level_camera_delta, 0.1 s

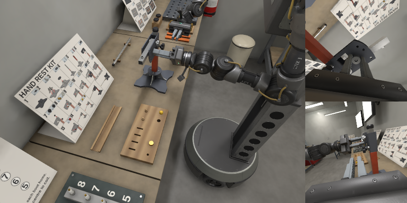R 119 545 875, -33 0 -94, -94 -1 33, 10. L 23 521 717, -94 0 33, -21 -78 -60, 24. Base. Camera 771, 1 77 64, 100 -1 0

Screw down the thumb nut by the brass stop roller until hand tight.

R500500500500500500501 L500499500466500512492 B500500500
